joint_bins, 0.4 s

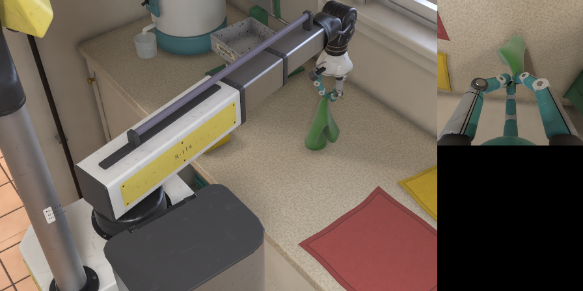R joints 78 133 133 0 -90 -57, 201 -690 1076, 0 0 -100, 93 -36 0, 5, tips 0 -8 146, 9 8 148, -9 8 147. Torso joints 843. Camera -737 270 2114, 63 -39 -67, -57 -82 -6

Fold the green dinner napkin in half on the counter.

128 128 128 128 128 128 0 128 128 128 128 128 128 128 128 128 98
